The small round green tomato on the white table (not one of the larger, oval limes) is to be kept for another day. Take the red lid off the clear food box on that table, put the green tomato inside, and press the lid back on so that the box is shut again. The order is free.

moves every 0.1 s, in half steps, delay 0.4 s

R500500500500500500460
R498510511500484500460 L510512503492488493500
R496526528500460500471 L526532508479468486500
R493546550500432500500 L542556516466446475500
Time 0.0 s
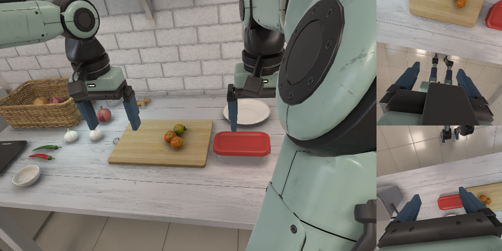C535 R523577356500600500402500519094e520511281 L445575367500600500598500481094e398511309

R491560564500412500500 L554572522456430468500
R489568571500400500500 L562578526449420463500
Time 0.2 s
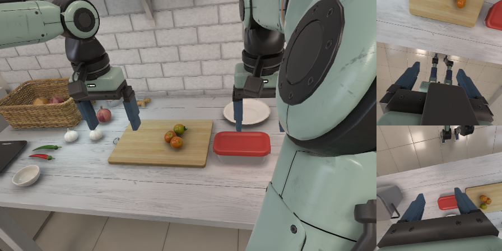C535 R523577356500600500402500519058e520511281 L445575367500600500598500481094e398511309

R490570573500396500500 L568580527448416461500
R488570574500394500500 L569580528447416460500
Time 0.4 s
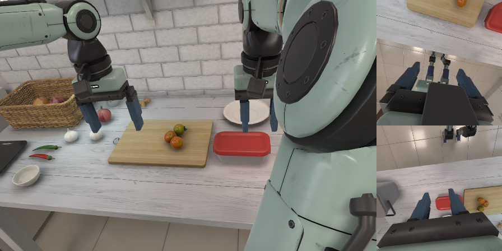C535 R523580359500600500400500503044e520513285 L448578368507599492600493494094e400513312

R489570576502394499500 L570580533447416460500
R489570576502392499500 L569578535447414460500
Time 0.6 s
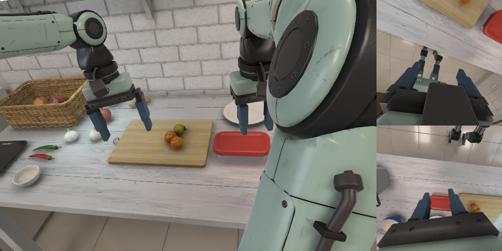C535 R522584363500600500401500483044e520514288 L451583369515598484599486510094e401514315

R490570573503392500500 L569578538447414460500
R489574568501400502500 L566576538447414460500
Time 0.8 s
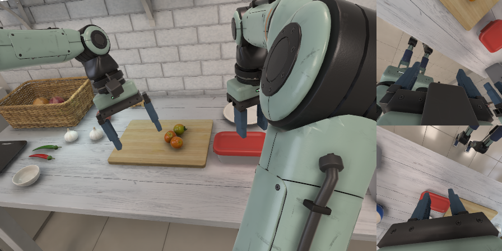C535 R521590369500600499410500456044e521518294 L457589371530592476592480535094e403518321

R491582567500414500500 L563576540447414460500
R491588562500438500500 L561580537451420462500
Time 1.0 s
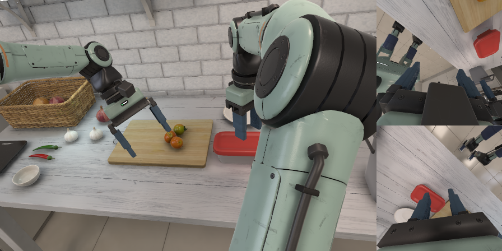C535 R520595375500600499426500432044e521522300 L462596374545584471579477557094e403522326

R491592554 L557588535457428467500
R493574538 L552594526469448476500
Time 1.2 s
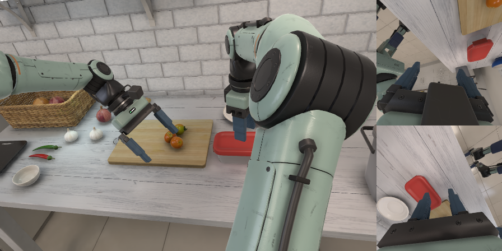C535 R519601380500600500449500414044e521527306 L468602377560575472561480577094e403527330

R497546522 L545596516482468486500
R500520510 L532578506
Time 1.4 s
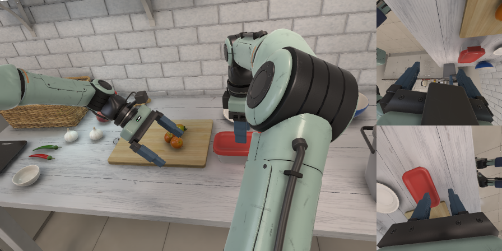C535 R519607386500600500471500404044e521533311 L473607380574564478539486591094e402531334

L520548500
hold
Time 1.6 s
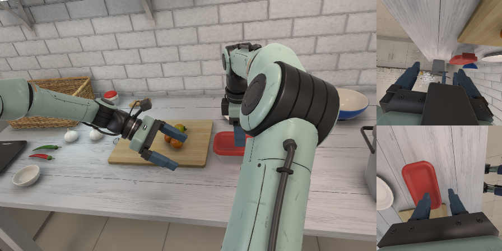C535 R518616391500600499480499402044e520542318 L478616383584553487517497598094e400539339

L504506499500500500500
hold
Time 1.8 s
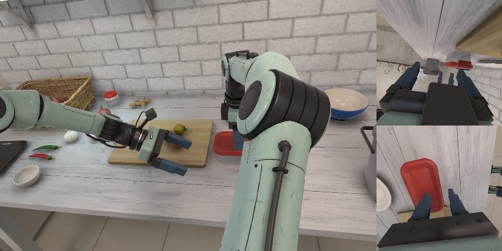C535 R518618392500600500481500402044e520543319 L482624384586550490511500599094e400544342

hold
R499504498500500500488 L500500500
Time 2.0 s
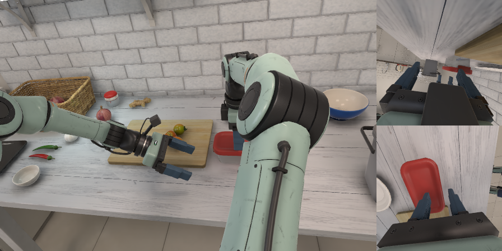C535 R518618392500600500481500402044e520543319 L482626384586550491511500599094e401546343

R502520496
R504540492
